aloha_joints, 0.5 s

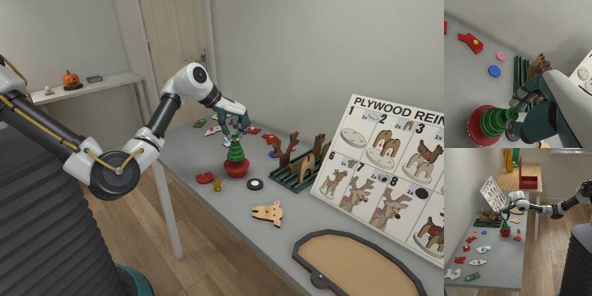R joints 16 39 105 12 -89 43, 485 -481 928, 2 -5 -100, 76 -64 4, 18, tips 15 28 125, 24 61 125, 6 61 126, -10 41 63, -22 39 57. Torso joints 336. Base. Camera -139 -858 1297, 72 49 -50, 53 -85 -8
[0.286, 0.677, 1.833, 0.206, -1.549, 0.753, 0.18, 0.015, 0.028, 0.125, 0.024, 0.061, 0.125, 0.006, 0.061, 0.126, -0.010, 0.041, 0.063, -0.022, 0.039, 0.057, 0.336, 0.000, 0.000, 0.000]

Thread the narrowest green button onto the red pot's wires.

[0.269, 0.661, 1.815, 0.188, -1.517, 0.753, 0.19, 0.015, 0.027, 0.125, 0.024, 0.062, 0.125, 0.006, 0.062, 0.126, -0.010, 0.040, 0.064, -0.021, 0.039, 0.058, 0.336, 0.000, 0.000, 0.000]
